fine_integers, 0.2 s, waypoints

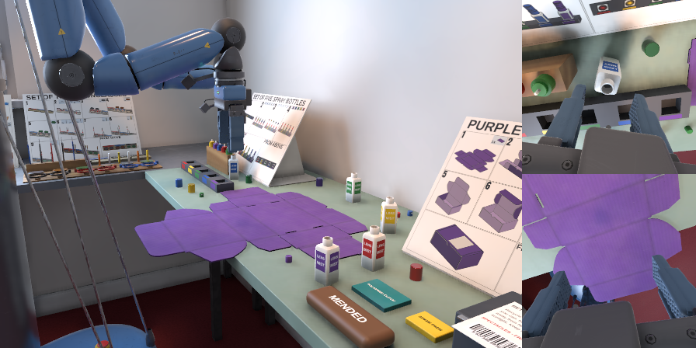R 418 -193 205, 0 0 -100, 0 -100 0, 94. L 534 240 109, 0 0 -100, -21 -98 0, 52. Base. Camera 180 -1123 366, 31 92 -24, 95 -32 -1
41819,-19327,20463,-31402,22,-18,9400,53353,24040,10877,-31234,3246,10,5193,0,0,0

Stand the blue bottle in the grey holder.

41821,-19314,20490,-31403,21,-19,9400,53621,24166,8446,-31156,3927,13,5193,0,1,0
